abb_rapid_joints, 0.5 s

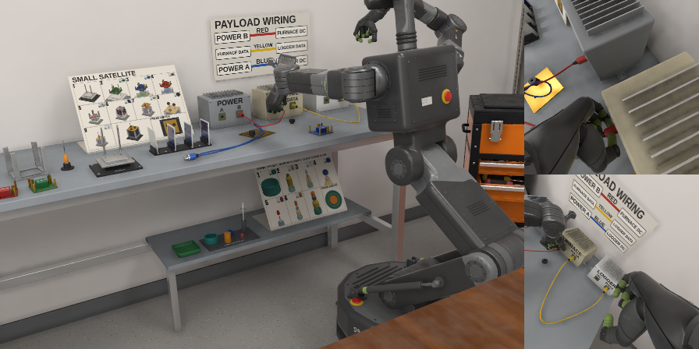R joints 130 56 -76 113 -90 99 -124, 449 -235 1112, 0 1 -100, 100 0 0, 19, tips 16 23 107, 17 70 107, 6 43 74, -10 40 66, -21 39 59. L joints 96 5 -81 47 68 -86 132, 696 27 841, 22 -52 -82, -15 -85 50, 3, tips 16 -34 106, 18 -58 108, 7 -45 63, -10 -43 56, -22 -42 51. Torso joints 181. Base. Camera -1070 1425 1341, 76 -56 -33, -60 -80 -4
T_ROB_R: MoveAbsJ [130.0,56.2,-75.5,112.5,-89.9,99.5,-124.0], vmax, fine, tool0;
T_ROB_R: g_MoveTo 18.5;
T_ROB_R: Set_thumb [16.4,23.0,107.0];
T_ROB_R: Set_index [17.1,69.8,107.2];
T_ROB_R: Set_middle [6.4,43.4,73.9];
T_ROB_R: Set_ring [-9.6,40.2,65.6];
T_ROB_R: Set_little [-21.1,38.9,59.2];
T_ROB_L: MoveAbsJ [96.0,4.6,-81.4,47.3,67.6,-86.0,132.1], vmax, fine, tool0;
T_ROB_L: g_MoveTo 3.4;
T_ROB_L: Set_thumb [16.3,-33.6,106.0];
T_ROB_L: Set_index [18.2,-58.5,108.1];
T_ROB_L: Set_middle [6.8,-45.4,62.8];
T_ROB_L: Set_ring [-9.8,-43.1,55.5];
T_ROB_L: Set_little [-22.1,-41.9,51.0];
Set_torso [181.1];
Set_base [0.0,0.0,0.0];

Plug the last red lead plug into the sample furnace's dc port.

T_ROB_R: MoveAbsJ [130.0,56.2,-75.5,112.5,-89.9,99.5,-123.9], vmax, fine, tool0;
T_ROB_R: Set_thumb [16.4,23.1,107.0];
T_ROB_R: Set_index [17.1,69.7,107.2];
T_ROB_R: Set_middle [6.4,43.4,74.0];
T_ROB_R: Set_ring [-9.7,40.0,65.3];
T_ROB_R: Set_little [-21.6,39.6,58.7];
T_ROB_L: MoveAbsJ [96.0,4.6,-81.4,47.1,67.6,-85.9,131.9], vmax, fine, tool0;
T_ROB_L: g_MoveTo 7.1;
T_ROB_L: Set_thumb [16.4,-30.9,106.4];
T_ROB_L: Set_index [18.1,-61.3,107.5];
T_ROB_L: Set_ring [-9.9,-42.4,56.0];
T_ROB_L: Set_little [-21.5,-41.1,51.8];
